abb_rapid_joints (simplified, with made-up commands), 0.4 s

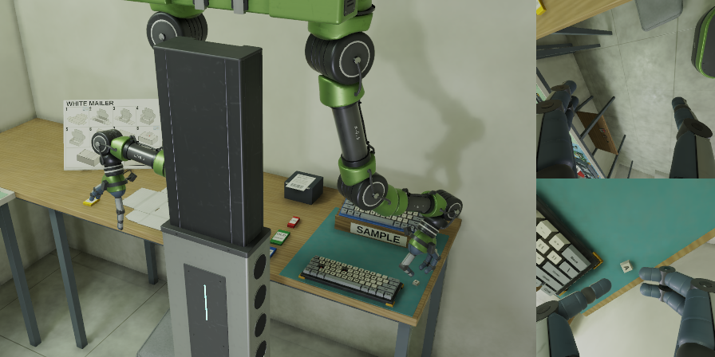R joints 33 9 63 0 -112 -1, 363 -407 844, 0 1 -100, 84 -54 0, 34, tips 0 -26 129, 12 25 131, -12 25 131. L joints 91 -14 112 -13 -115 -18, 47 524 977, -4 36 -93, -27 -90 -33, 126, tips 0 75 145, 12 -74 147, -12 -74 147. Torso joints 833. Base. Camera -1126 -686 1933, 78 42 -47, 47 -88 0
T_ROB_R: MoveAbsJ [33.4,9.0,62.5,-0.3,-111.6,-1.1], v10, fine, tool0;
T_ROB_R: g_MoveTo 34.0;
T_ROB_R: Set_thumb [0.0,-26.3,129.4];
T_ROB_R: Set_index [11.5,24.5,131.1];
T_ROB_R: Set_middle [-11.5,25.0,130.8];
T_ROB_L: MoveAbsJ [91.4,-14.5,111.7,-13.4,-114.6,-18.0], v10, fine, tool0;
T_ROB_L: g_MoveTo 126.1;
T_ROB_L: Set_thumb [0.0,75.2,145.4];
T_ROB_L: Set_index [11.5,-74.1,146.5];
T_ROB_L: Set_middle [-11.5,-74.1,146.5];
Set_torso [833.5];
Set_base [0.0,0.0,0.0];

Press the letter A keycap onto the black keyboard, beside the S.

T_ROB_R: MoveAbsJ [32.6,8.8,62.9,-2.9,-111.8,-4.9], v30, fine, tool0;
T_ROB_R: g_MoveTo 34.1;
T_ROB_R: Set_thumb [0.0,-26.6,129.4];
T_ROB_R: Set_index [11.5,24.7,131.1];
T_ROB_R: Set_middle [-11.5,24.6,130.8];
Set_base [0.1,0.0,0.0];
